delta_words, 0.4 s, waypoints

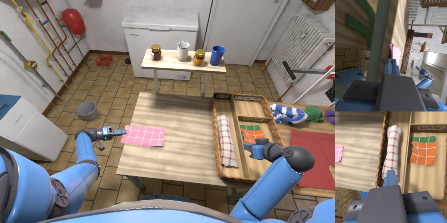R 357 623 255, -13 85 51, 98 4 17, 0. L -268 804 422, 90 32 29, 34 -94 -3, 2. Base. Head 6 54. Camera 818, 0 81 58, 100 0 0

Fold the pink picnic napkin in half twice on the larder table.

R open 3 L right 2 up 4 near 1 tipleft 1 open 1 B500500500
